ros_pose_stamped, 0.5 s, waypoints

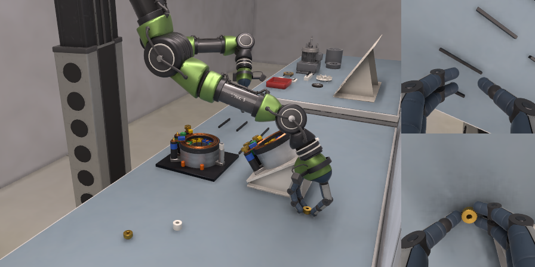R 612 -283 817, 0 0 -100, -90 43 0, 15, tips 0 -17 145, 12 16 147, -12 15 147. L 362 259 892, 0 0 -100, 22 -98 0, 26, tips 0 22 146, 12 -21 147, -12 -21 147. Base. Camera 548 -1153 1365, -22 90 -38, 97 24 0
right_pose: {position: {x: 0.6125, y: -0.2834, z: 0.8168}, orientation: {x: -0.532, y: 0.847, z: 0.000, w: 0.002}}
right_gripper: {position: 0.0153}
right_thumb: {thumb_x: 0.0000, thumb_y: -0.0172, thumb_z: 0.1453}
right_index: {index_x: 0.0115, index_y: 0.0155, index_z: 0.1466}
right_middle: {middle_x: -0.0115, middle_y: 0.0150, middle_z: 0.1467}
left_pose: {position: {x: 0.3621, y: 0.2586, z: 0.8922}, orientation: {x: 0.994, y: 0.109, z: 0.000, w: 0.001}}
left_gripper: {position: 0.0258}
left_thumb: {thumb_x: 0.0000, thumb_y: 0.0221, thumb_z: 0.1455}
left_index: {index_x: 0.0115, index_y: -0.0208, index_z: 0.1467}
left_middle: {middle_x: -0.0115, middle_y: -0.0206, middle_z: 0.1466}
base: {forward: 0.0000, left: 0.0000, turn_left: 0.000}

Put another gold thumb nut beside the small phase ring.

right_pose: {position: {x: 0.6126, y: -0.2836, z: 0.8163}, orientation: {x: -0.532, y: 0.847, z: -0.001, w: 0.002}}
right_gripper: {position: 0.0000}
right_thumb: {thumb_x: 0.0000, thumb_y: -0.0058, thumb_z: 0.1406}
right_index: {index_x: 0.0115, index_y: 0.0066, index_z: 0.1435}
right_middle: {middle_x: -0.0115, middle_y: 0.0069, middle_z: 0.1440}
left_pose: {position: {x: 0.3620, y: 0.2585, z: 0.8924}, orientation: {x: 0.994, y: 0.109, z: 0.000, w: 0.001}}
left_gripper: {position: 0.0257}
left_index: {index_x: 0.0115, index_y: -0.0209, index_z: 0.1471}
left_middle: {middle_x: -0.0115, middle_y: -0.0207, middle_z: 0.1472}
base: {forward: 0.0001, left: 0.0000, turn_left: 0.000}
